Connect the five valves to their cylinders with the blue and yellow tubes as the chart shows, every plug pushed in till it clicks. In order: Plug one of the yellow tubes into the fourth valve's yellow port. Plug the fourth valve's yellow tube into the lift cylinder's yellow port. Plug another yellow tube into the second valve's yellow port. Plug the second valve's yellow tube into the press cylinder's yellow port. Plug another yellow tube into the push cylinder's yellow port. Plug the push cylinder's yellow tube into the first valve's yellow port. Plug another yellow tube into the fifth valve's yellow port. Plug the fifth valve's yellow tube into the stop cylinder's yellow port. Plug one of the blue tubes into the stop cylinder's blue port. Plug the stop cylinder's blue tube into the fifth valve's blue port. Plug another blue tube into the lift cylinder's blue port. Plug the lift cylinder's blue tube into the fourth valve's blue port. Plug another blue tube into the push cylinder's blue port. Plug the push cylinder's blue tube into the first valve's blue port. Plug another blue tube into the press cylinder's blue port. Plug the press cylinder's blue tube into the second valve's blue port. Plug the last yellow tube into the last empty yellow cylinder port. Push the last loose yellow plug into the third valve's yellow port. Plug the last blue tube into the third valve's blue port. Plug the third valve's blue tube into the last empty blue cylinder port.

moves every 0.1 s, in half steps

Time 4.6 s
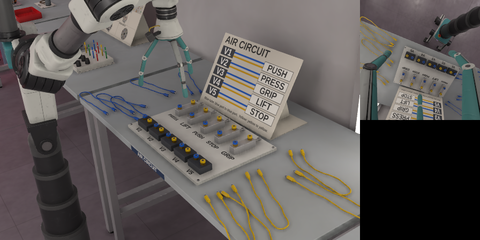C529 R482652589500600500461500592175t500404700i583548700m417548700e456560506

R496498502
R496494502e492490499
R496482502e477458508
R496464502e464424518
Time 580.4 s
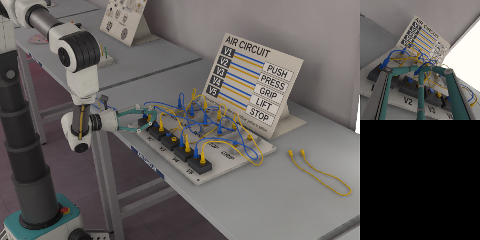C529 R461704641591513540541490409005t500488698i505505697m497506697e418616577

R496504502502500502500
R494508499504500502500
R492510499506500505500
R492512499506500505500
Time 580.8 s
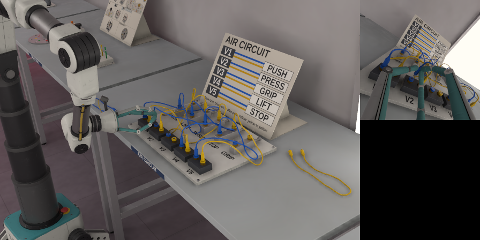C529 R461706640591513540541492409005t500488698i505505697m497506697e418617577

R492510499
R498508502504500502500
R504506502
R508506503
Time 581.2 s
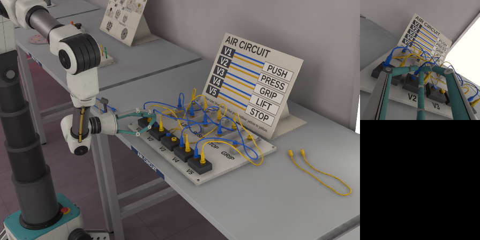C529 R461708640590514541542495409005t500488698i505505697m497506697e418618577

R508506503
R504506502
R500506502
R496506502
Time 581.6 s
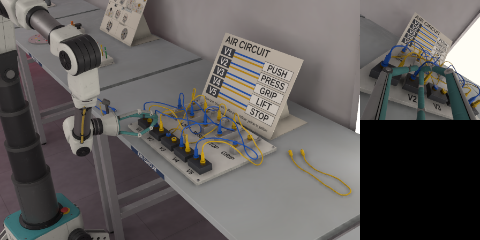C529 R462709641590514541542495409005t500489698i506505698m497506697e418619578

R496508502t500519492i479486489m518486490
R496512502t500522491i475484486m521484488
R496514502t500525490i472482484m523482486
R496514500t500526489i469481482m524481485
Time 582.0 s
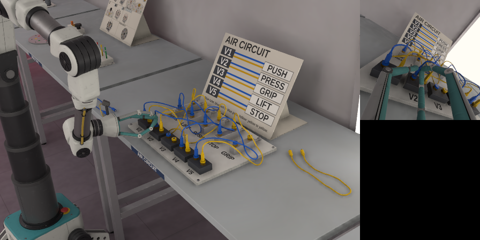C529 R462710641590513541542496409005t500489698i506505698m498507696e418620578

R496514500
R494516497t500525489i469482483
R494516497
R496516498
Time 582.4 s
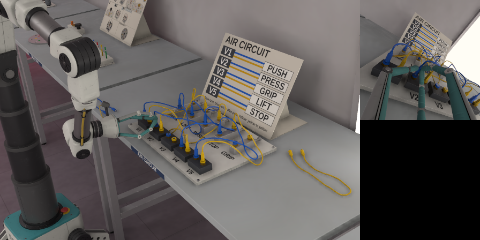C529 R461711641590513541542496409005t500489698i507505698m499507696e418622579

R500514498
R502512500
hold
R500512502
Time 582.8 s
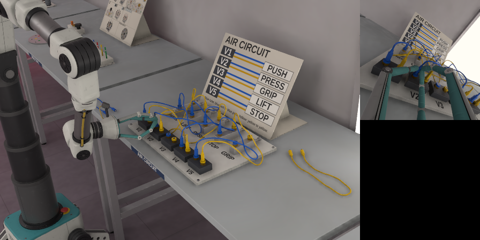C529 R461712641590513541542496409005t500489698i507505698m500507696e418622579

R498514502t500524490i468483482
R498514500
hold
Rt500525490i469481483
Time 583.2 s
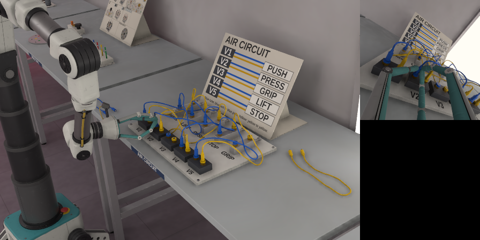C529 R461712641590512541542496409005t500489698i508506698m500507696e418622579

R498512498
R500504500
R500496500
R500490502
R498488500
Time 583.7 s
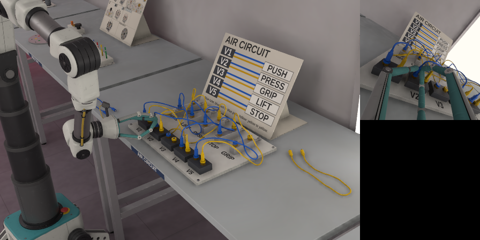C529 R461711641590514541542496409005t500489698i507505698m499507696e418621579

R498488500t500526489
Rt500523491i474483486m520483488
Rt500524490i473482484m522481486
R498492502t500526489i472481483m524481485
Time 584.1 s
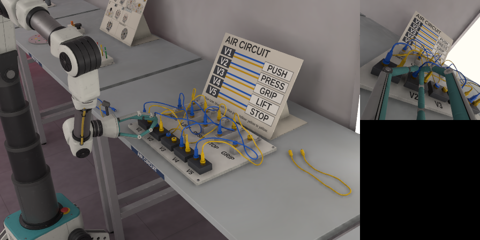C529 R461711640590515541542496409004t500489698i505505698m498507696e418620578

hold
hold
Rt500513495i485490493m513490493
Rt500499500i500499500m501500500
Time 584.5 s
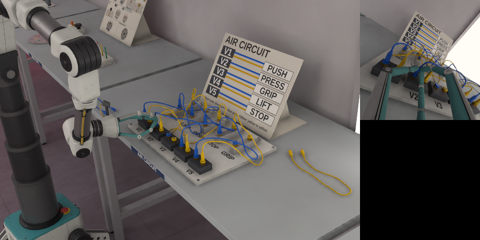C529 R461711640590515541542495409004t500489698i505506697m497507697e418620578

Ri501500500m499500500
Rt500499500i502501500m499501500
Rt500499500i502501500
Rt500497500i502501500m499501500
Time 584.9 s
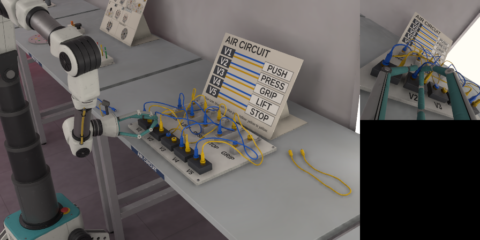C529 R461710641590514541542495409009t500487698i507507698m495508697e418620578

Ri502501500
Rt500499500
R490498497t500501500i503501500m497501500
R477494491t500499501i505501501m494501501
R461480486t500498501i505501501m493500502
